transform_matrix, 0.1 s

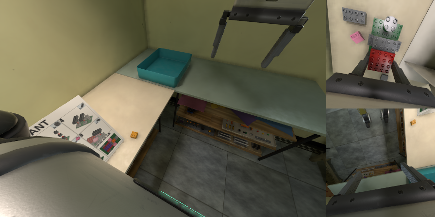R 444 -23 1219, 0 0 -100, 0 100 0, 110. L -66 634 862, 0 0 -100, 2 -100 0, 63. Base. Head 25 50. Camera 110 33 1346, 58 27 -77, 42 -91 0
right matrix: -1.000 0.000 0.000 0.444 0.000 1.000 0.000 -0.023 0.000 0.000 -1.000 1.219; gripper: 0.110
left matrix: 1.000 0.024 0.000 -0.066 0.024 -1.000 0.001 0.634 0.000 -0.001 -1.000 0.862; gripper: 0.063
base: 0.000 0.000 0.000
head: 0.437 0.873

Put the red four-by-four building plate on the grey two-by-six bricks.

right matrix: -1.000 0.000 0.000 0.444 0.000 1.000 0.000 -0.024 0.000 0.000 -1.000 1.219
left matrix: 1.000 0.024 0.001 -0.067 0.024 -1.000 0.001 0.634 0.001 -0.001 -1.000 0.862; gripper: 0.053
